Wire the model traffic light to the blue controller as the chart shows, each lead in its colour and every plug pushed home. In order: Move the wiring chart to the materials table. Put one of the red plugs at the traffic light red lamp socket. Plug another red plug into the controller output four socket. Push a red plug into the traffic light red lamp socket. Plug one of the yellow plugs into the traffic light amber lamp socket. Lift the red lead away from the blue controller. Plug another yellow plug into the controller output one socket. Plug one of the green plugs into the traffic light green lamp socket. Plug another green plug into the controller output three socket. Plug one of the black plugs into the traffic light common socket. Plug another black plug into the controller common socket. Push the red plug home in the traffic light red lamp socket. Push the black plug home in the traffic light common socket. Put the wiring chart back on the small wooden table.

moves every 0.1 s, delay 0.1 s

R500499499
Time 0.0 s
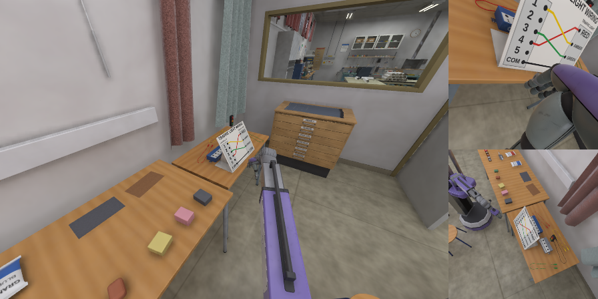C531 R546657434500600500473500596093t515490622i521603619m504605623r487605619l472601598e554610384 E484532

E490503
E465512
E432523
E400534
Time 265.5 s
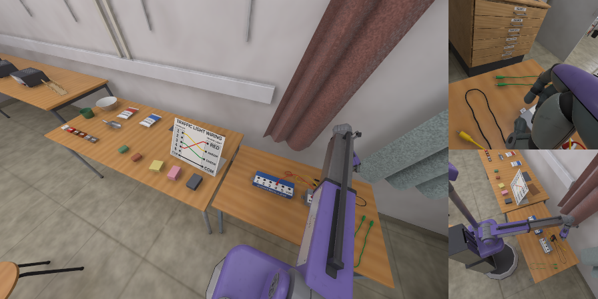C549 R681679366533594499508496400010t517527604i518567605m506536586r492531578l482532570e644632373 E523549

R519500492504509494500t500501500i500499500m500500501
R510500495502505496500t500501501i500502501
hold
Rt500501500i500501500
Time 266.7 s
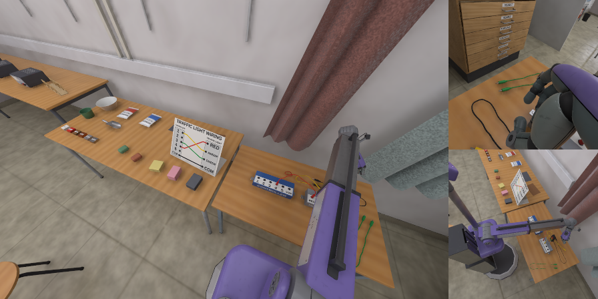C549 R687679363540592498496500400007t518529604i518566605m507536587r491531578l482532571e651633371 E523549

R498499495 B504500500
R498499494 B505501500
R498499493 B506501500
R497499492 B507501500
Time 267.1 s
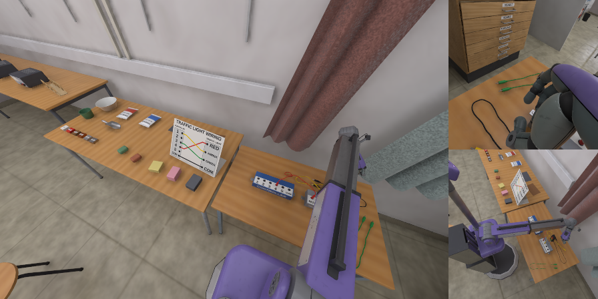C549 R684677365540592498496500400007t518529604i518566605m507536587r491531578l482532571e647631374 E523549

R497499491 B508500500
R497499491 B508500500
R497499489 B509501500
R496499488 B510501500
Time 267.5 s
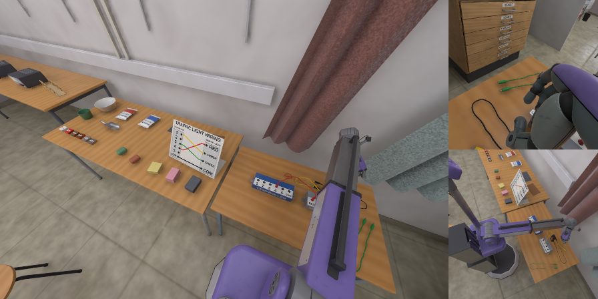C549 R677677362540592498497500400007t518529604i518566605m507536587r491531578l482532571e640631370 E523549

R496499488 B511501500
R496499487 B511501500
R496499487 B512501500
R495499486 B513501500
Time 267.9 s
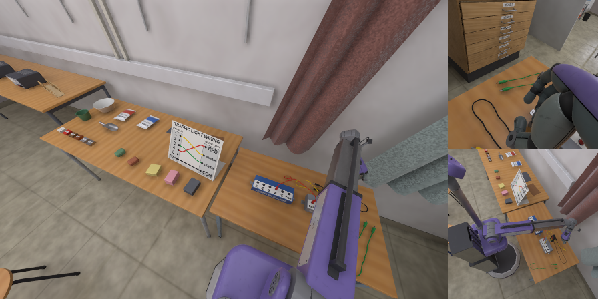C548 R681674361540592499497500400007t518529604i518566605m507536587r491531578l482532571e644628369 E523549

R495499485 B513501500
R495499484 B514501500
R495499484 B515501500
R495500484 B515501500
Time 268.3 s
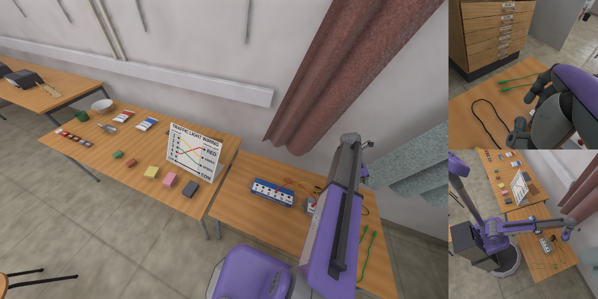C549 R679675354540592499497500400007t518529604i518566605m507536587r491531578l482532571e642629362 E523549

R494499483 B515501500
R494499482 B516501500
R494499482 B517501500
R494500482 B517502500
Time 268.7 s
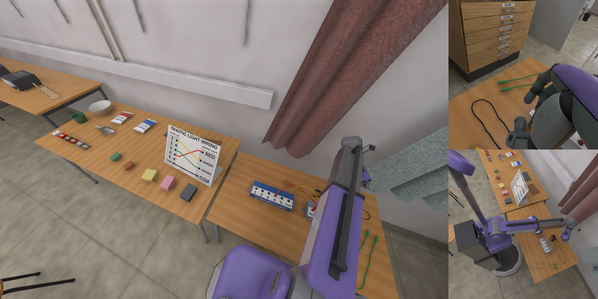C549 R677678346540592498496500400007t518529604i518566605m507536587r491531578l482532571e639631355 E523549

R494499482 B517502500
R493499481 B517501500
R494499481 B517501500
R494499480 B518501500
